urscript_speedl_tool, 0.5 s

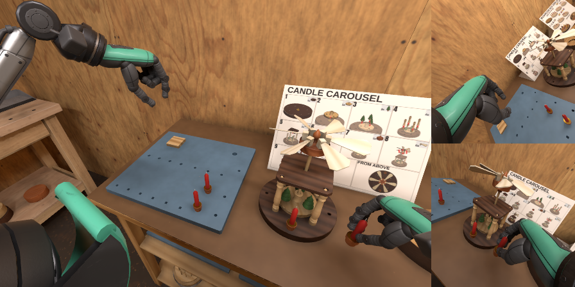R 263 377 213, -27 94 22, 17 -18 97, 5, tips 15 37 124, 24 56 125, 6 56 124, -10 42 56, -22 42 51. L -143 173 436, 21 97 16, -76 26 -59, 10, tips 15 -29 124, 15 -65 125, 7 -43 74, -10 -40 66, -22 -39 59. Base. Head 36 32. Camera 508, -3 58 81, 100 5 0

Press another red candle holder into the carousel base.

speedl(in_tool([-0.049, 0.166, 0.084, 0.05, -0.06, -0.01]), a=5) # right
rq_move(255) # right
set_thumb([0.000, 0.000, 0.000]) # right
set_index([0.000, 0.000, 0.000]) # right
set_middle([0.000, 0.000, 0.000]) # right
set_ring([0.000, 0.000, 0.000]) # right
set_little([0.000, 0.000, 0.000]) # right
speedl(in_tool([0.000, 0.000, 0.000, 0.00, 0.00, 0.00]), a=5) # left
rq_move(228) # left
set_thumb([0.000, 0.000, 0.000]) # left
set_index([0.000, 0.000, 0.000]) # left
set_middle([0.000, 0.000, 0.000]) # left
set_ring([0.000, 0.000, 0.000]) # left
set_little([0.000, 0.000, 0.000]) # left
set_base([0.000, 0.000, 0.000])
set_head([0.00, 0.00])
